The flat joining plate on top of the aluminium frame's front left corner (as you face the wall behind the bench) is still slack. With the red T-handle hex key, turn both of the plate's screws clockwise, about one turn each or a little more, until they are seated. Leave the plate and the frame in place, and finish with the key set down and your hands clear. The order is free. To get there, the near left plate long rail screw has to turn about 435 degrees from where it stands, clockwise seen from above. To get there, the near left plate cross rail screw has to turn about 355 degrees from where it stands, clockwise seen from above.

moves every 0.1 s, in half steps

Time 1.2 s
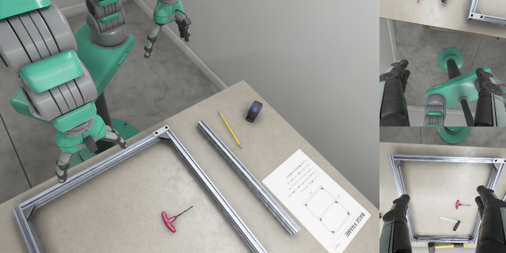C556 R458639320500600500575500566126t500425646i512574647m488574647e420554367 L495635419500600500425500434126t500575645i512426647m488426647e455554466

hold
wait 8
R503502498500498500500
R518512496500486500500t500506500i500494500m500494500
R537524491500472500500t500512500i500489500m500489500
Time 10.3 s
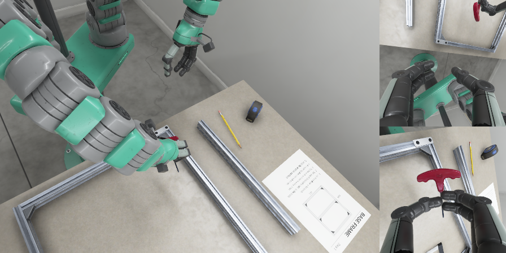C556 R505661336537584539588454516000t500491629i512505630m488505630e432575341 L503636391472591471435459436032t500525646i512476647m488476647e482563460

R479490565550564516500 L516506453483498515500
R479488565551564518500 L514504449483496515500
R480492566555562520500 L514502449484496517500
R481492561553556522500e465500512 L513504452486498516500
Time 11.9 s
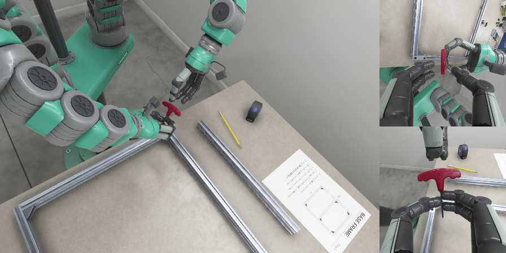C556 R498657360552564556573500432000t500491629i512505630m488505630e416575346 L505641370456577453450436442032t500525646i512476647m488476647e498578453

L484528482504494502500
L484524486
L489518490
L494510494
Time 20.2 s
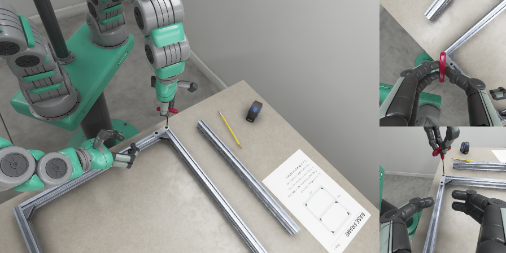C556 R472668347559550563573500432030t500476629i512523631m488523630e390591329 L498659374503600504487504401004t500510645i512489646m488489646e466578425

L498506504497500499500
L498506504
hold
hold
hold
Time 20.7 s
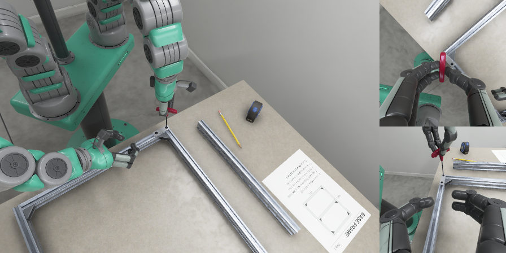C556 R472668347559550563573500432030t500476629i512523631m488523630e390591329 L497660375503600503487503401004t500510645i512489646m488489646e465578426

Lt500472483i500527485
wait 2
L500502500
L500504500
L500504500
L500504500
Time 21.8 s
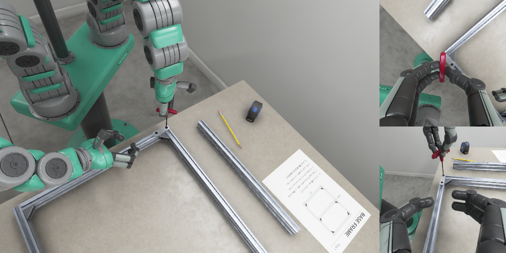C556 R472668347559550563573500432030t500476629i512523631m488523630e390591329 L497661374503600503485504401004t500510645i512489646m488489646e465578426

L504502495508556505500
L503502498507580503500
L501502502503598501500
L500502504500608500500
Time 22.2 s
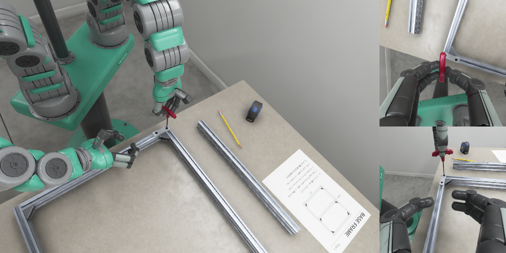C556 R472668347559550563573500432030t500476629i512523631m488523630e390591329 L498661374504600505430506429004t500510645i512488646m488489646e466579424

L500500504500610500500
L499502503500608500500
L500502504500608500500
L502502503500608500500
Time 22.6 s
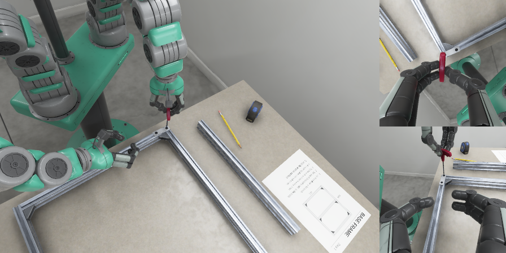C556 R472668347559550563573500432030t500476629i512523631m488523630e390591329 L499661375506600500400506502004t500510645i512489646m488489646e464576427

L502502499500608500500
L502500499500608500500e516492514
L503502501500608500500e519492516
L502502499500608500500
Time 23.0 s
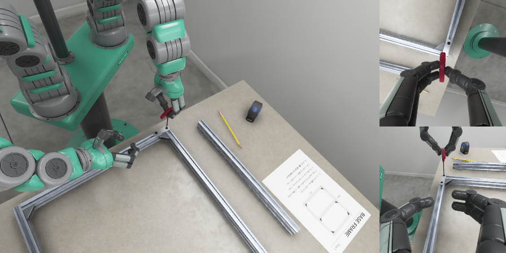C556 R472668347559550563573500431030t500476629i512523631m488523630e390591329 L500661374504600495432507573004t500510645i512489646m488489646e466575431

L502502499500610500500
L502502499500610500500
L502502499500608500500
L502502499500608500500
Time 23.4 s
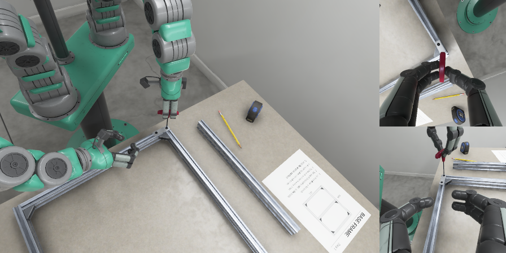C556 R472668347559550563573500431030t500476629i512523631m488523630e390591329 L500661374499600493506507600004t500510645i512488646m488489646e471575432

L501502497501608497500
L502502499501608497500
L502502499500608500500
L502502499501608502500
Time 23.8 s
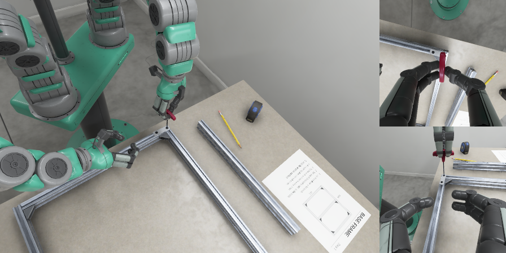C556 R472668347559550563573500431030t500476629i512523631m488523630e390591329 L500661373495600495575507565004t500510645i512488646m488489646e474577431

L501502497500608500500
L497502499500608500500t500473484m500527485
L498502501500608500500
L500502500500608500500
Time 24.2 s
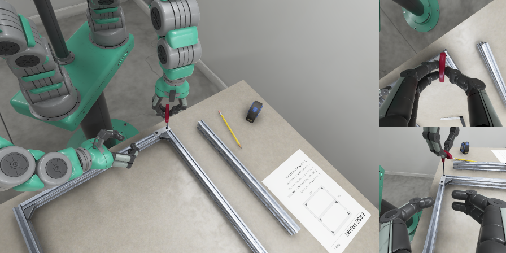C556 R472668347559550563573500431030t500476629i512523631m488523630e390591329 L499662373493600500599507491004t500510645i512488646m488489646e475579428

L498502501500604500500
L497502502500590500500
L498502501500568500500
L500500500500528500500
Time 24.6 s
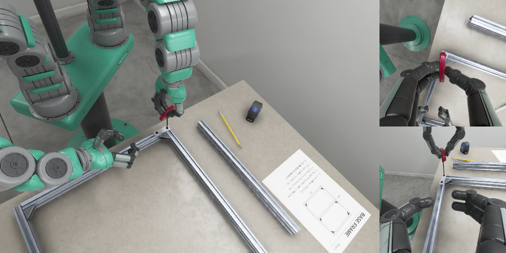C556 R472668347559550563573500432030t500476629i512523631m488523630e390591329 L499662373494600504578507438004t500510645i512489646m488489646e474580425

L500498500500494500500
L501494502500482500500
L503490501500482500500
L502488499500468500500
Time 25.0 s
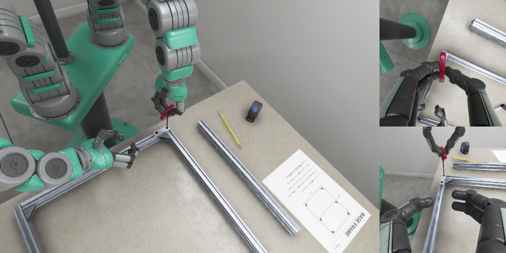C556 R472668347559550563573500432030t500476629i512523631m488523630e390591329 L499660373494600503585507448004t500510645i512489646m488489646e474580425

L502490499500448500500
L503494501500424500500
L503498501500408500500
L504500502500400500500
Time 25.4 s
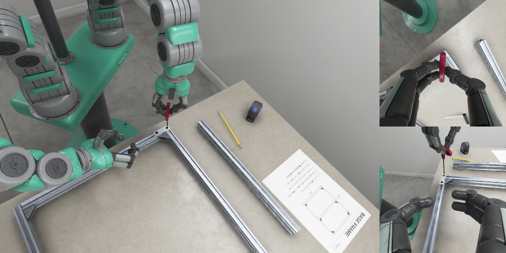C556 R472668347559550563573500432030t500476629i512523631m488523630e390591329 L499659373493600499600507504004t500510645i512489646m488489646e474578427

L502500503500398500500
L502498503500398500500
L504498502500398500500
L502500503500398500500
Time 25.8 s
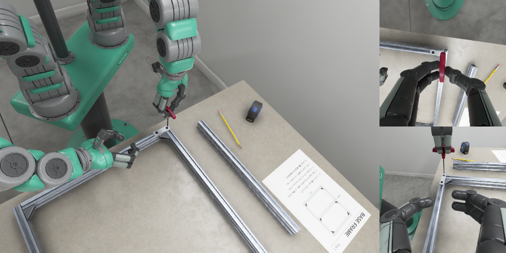C556 R472668347559550563573500432030t500476629i512523631m488523630e390591329 L500659373496600495569507572004t500510645i512489646m488489646e473576431

L500500504501398502500
L500500504501400502500e493494511
L499500503500398500500e491494508
L498500504500398500500
